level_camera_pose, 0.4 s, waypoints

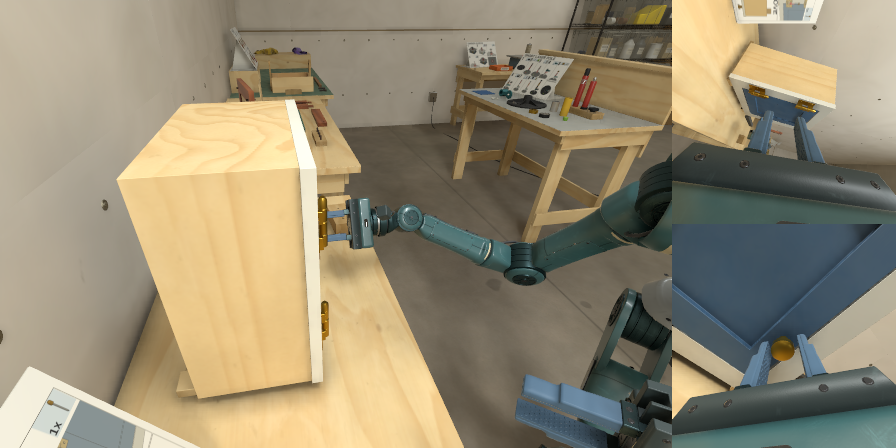R -42 410 636, -98 1 -18, -10 -85 51, 37. L 194 326 190, -86 10 51, -11 -99 1, 30. Base. Camera 570, 0 53 85, 100 0 0
R490602409402501482490415551037 L549582298414510551489401501030 B500500500

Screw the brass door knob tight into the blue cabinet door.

R490602409402500482492410542026 L548582298414510551489401501030
